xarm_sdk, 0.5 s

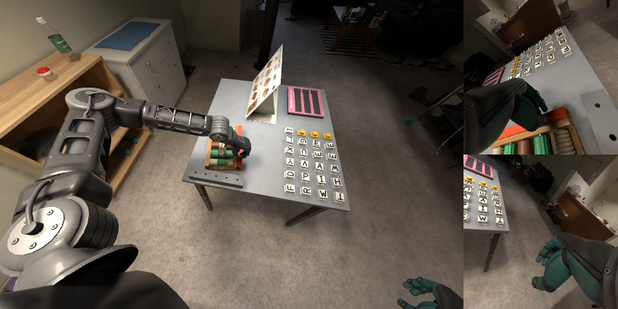R 464 -324 180, 0 0 -100, 99 -16 0, 31, tips 15 24 124, 24 70 125, 6 70 125, -10 40 66. L 508 305 81, -4 13 -99, -84 54 10, 7, tips 15 -36 124, 25 -58 125, 6 -58 125, -10 -40 65. Base. Head 46 57. Camera 209 50 700, 38 39 -84, 72 -70 0
right.set_servo_cartesian([464.1, -324.3, 180.4, -179.9, 0.1, 80.6])
right.set_gripper_position(274)
right.move_thumb(14.7, 23.8, 124.1)
right.move_index(23.5, 69.7, 125.3)
right.move_middle(6.4, 69.8, 125.2)
right.move_ring(-10.1, 40.2, 66.1)
left.set_servo_cartesian([508.4, 304.6, 81.0, 174.1, 4.8, -123.3])
left.set_gripper_position(58)
left.move_thumb(15.2, -36.3, 124.0)
left.move_index(24.5, -57.8, 125.0)
left.move_middle(6.2, -58.0, 124.9)
left.move_ring(-9.7, -40.3, 65.1)
base.move(0.0, 0.0, 0.0)
head.move(45.8, 57.3)

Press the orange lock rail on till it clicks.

right.set_servo_cartesian([464.1, -324.3, 180.6, -179.9, 0.2, 80.7])
right.set_gripper_position(273)
right.move_thumb(14.8, 23.5, 124.1)
right.move_middle(6.4, 70.2, 125.1)
right.move_ring(-10.2, 40.3, 65.3)
left.set_servo_cartesian([500.0, 295.2, 82.8, 186.7, 7.1, -107.5])
left.set_gripper_position(206)
left.move_thumb(15.1, -26.5, 124.1)
left.move_index(23.6, -66.6, 125.0)
left.move_middle(6.4, -66.8, 125.0)
left.move_ring(-9.7, -40.3, 66.1)
